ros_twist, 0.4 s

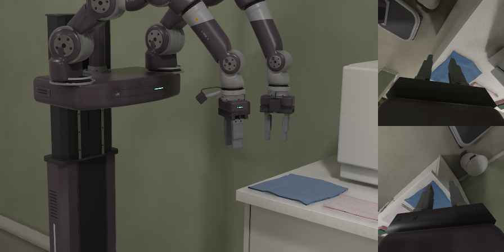R 469 51 1036, 3 3 -100, -89 46 -1, 40. L 480 242 1024, 3 -5 -100, 92 40 1, 40. Camera 1507 -1272 1434, -66 72 -21, 74 68 1

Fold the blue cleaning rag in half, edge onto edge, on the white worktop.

right_twist: {linear: {x: 0.070, y: 0.047, z: -0.084}, angular: {x: 0.02, y: -0.03, z: 0.63}}
right_gripper: {position: 0.030}
left_twist: {linear: {x: 0.078, y: -0.032, z: -0.067}, angular: {x: -0.01, y: -0.05, z: -0.67}}
left_gripper: {position: 0.029}
